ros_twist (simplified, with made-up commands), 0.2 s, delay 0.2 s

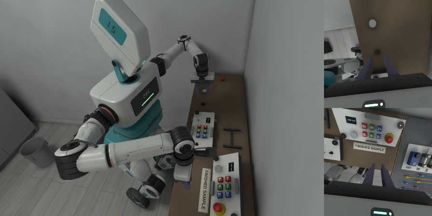R 468 -230 169, 0 0 -100, 32 -95 0, 23. L 277 349 82, -1 3 -100, 95 31 0, 43. Base. Camera 664 -516 868, -48 57 -67, 84 53 -16

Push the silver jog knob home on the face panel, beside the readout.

right_twist: {linear: {x: 0.000, y: 0.000, z: 0.000}, angular: {x: 0.00, y: 0.00, z: 0.00}}
right_gripper: {position: 0.023}
left_twist: {linear: {x: -0.074, y: 0.217, z: -0.048}, angular: {x: -0.07, y: -0.02, z: 0.00}}
left_gripper: {position: 0.043}
cmd_vel: {linear: {x: 0.000, y: 0.000}, angular: {z: 0.00}}
